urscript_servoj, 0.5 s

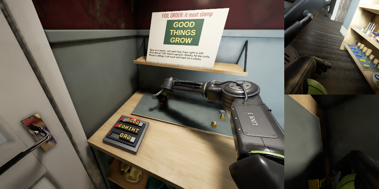R joints 105 53 -120 73 51 -48 36, 644 -498 882, 10 -52 -85, 99 -2 14, 8, tips 14 30 124, 15 62 125, 7 43 68, -10 40 61, -21 40 55. L joints 20 0 128 34 62 67 36, -63 380 402, -65 52 -56, 66 75 -7, 96, tips 15 12 123, 21 -106 124, 4 -106 125, -13 -107 122, -28 -104 102. Torso joints 307. Base. Head -26 31. Camera 102 -41 1299, 77 -38 -51, -44 -90 0
servoj([1.8387, 0.9312, -2.1008, 1.2774, 0.8847, -0.8398, 0.6202]) # right
rq_move(234) # right
set_thumb([0.014, 0.030, 0.124]) # right
set_index([0.015, 0.062, 0.125]) # right
set_middle([0.007, 0.043, 0.068]) # right
set_ring([-0.010, 0.040, 0.061]) # right
set_little([-0.021, 0.040, 0.055]) # right
servoj([0.3431, 0.0048, 2.2281, 0.5856, 1.0793, 1.1757, 0.6260]) # left
rq_move(0) # left
set_thumb([0.015, 0.012, 0.123]) # left
set_index([0.021, -0.106, 0.124]) # left
set_middle([0.004, -0.106, 0.125]) # left
set_ring([-0.013, -0.107, 0.122]) # left
set_little([-0.028, -0.104, 0.102]) # left
set_torso([0.307])
set_base([0.000, 0.000, 0.0000])
set_head([-0.4524, 0.5350])

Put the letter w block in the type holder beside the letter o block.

servoj([1.8821, 0.9273, -2.0800, 1.2967, 0.9153, -0.9073, 0.5931]) # right
rq_move(255) # right
set_thumb([0.017, 0.050, 0.117]) # right
set_index([0.018, 0.046, 0.119]) # right
set_middle([0.007, 0.044, 0.063]) # right
set_ring([-0.010, 0.041, 0.057]) # right
set_little([-0.021, 0.041, 0.051]) # right
servoj([0.3427, 0.0054, 2.2281, 0.5844, 1.0793, 1.1759, 0.6263]) # left
